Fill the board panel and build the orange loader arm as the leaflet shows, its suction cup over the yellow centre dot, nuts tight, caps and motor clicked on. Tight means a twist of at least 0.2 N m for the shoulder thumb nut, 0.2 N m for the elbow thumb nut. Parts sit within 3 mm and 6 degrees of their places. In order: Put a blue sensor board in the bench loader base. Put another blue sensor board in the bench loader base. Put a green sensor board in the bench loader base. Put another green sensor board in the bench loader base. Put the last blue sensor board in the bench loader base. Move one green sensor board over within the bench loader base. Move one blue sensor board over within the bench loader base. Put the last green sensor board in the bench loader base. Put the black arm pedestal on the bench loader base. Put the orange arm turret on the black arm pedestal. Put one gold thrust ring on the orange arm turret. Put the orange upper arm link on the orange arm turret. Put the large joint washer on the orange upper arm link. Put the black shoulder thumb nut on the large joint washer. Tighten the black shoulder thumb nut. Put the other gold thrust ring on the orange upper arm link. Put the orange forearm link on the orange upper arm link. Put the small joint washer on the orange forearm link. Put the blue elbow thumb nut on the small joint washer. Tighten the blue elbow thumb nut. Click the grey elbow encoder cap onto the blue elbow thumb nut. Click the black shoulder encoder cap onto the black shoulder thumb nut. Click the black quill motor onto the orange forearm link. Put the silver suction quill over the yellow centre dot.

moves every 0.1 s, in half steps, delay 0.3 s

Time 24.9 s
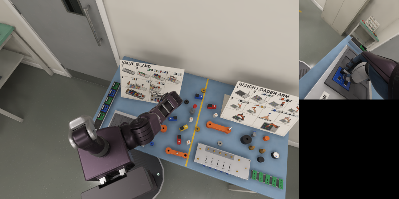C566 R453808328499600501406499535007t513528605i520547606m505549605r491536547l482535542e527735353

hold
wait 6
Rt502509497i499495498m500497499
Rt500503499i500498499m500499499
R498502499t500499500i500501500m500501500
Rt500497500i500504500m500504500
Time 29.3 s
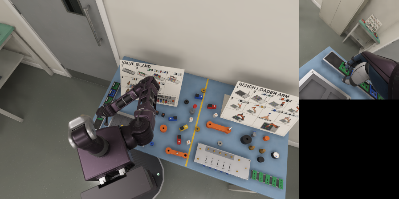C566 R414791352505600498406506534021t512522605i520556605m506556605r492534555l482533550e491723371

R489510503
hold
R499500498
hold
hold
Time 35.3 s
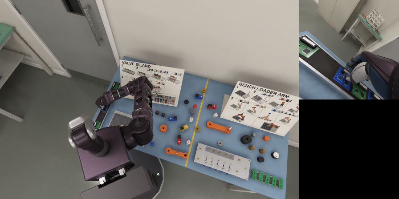C566 R411805372507600497406507533008t512530604i519550606m505550605r492533551l482533546e488724371

R570464456500502500500
R581484450500504500500
R586502447
R586510447500502500500
R586516447500502500500t501511496r499501499l500501499e580508467
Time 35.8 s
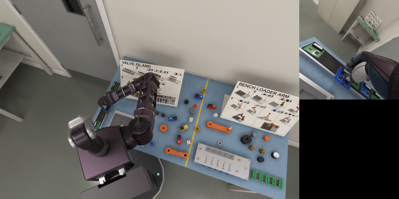C566 R420795367506600498406507534008t512530604i519550606m505550605r492534548l482534544e499719372

R586518447499504498500
R582522448
R577524451500502500500
R565526459500502500500
R551526468
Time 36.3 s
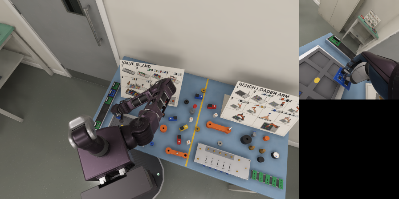C566 R443797354506600498407506537008t512530604i519550606m505550605r491535547l482535543e520722364

R532524480
R517520488
R505512494
hold
hold
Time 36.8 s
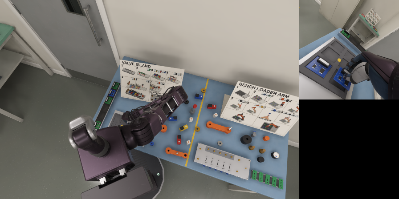C566 R459804344506600498408507538008t512530604i519550606m505550605r491535547l482536543e533725354

hold
hold
Rt500512496r500501500
hold
hold
hold
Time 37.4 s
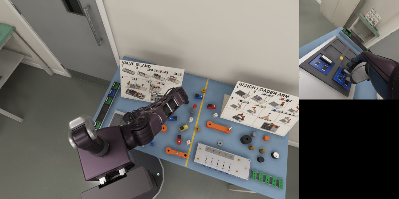C566 R459805344506600497408507538008t512530604i519550606m505550605r491535547l482536543e533725354

hold
R498500501500502500500
hold
R498500501
hold
hold
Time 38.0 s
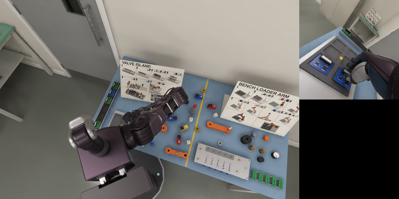C566 R459805344506600497408507539007t511530604i519550606m505550605r491536547l482536543e533725354

R498498499497498503500
R498498499492496509500
R500498500490498509500
R500498500494498508500
hold
R498498499499500502500
hold
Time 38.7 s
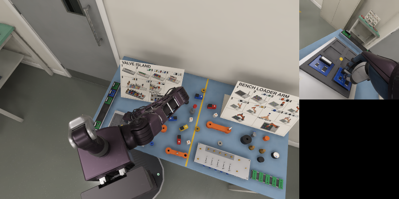C566 R459805344501600492407504537007t511530604i519550606m505550605r491536547l482536543e535724354

hold
hold
R495506497499496498500
R493512496499492498500
R493514498
R498514499t501511496i499492497m500494498
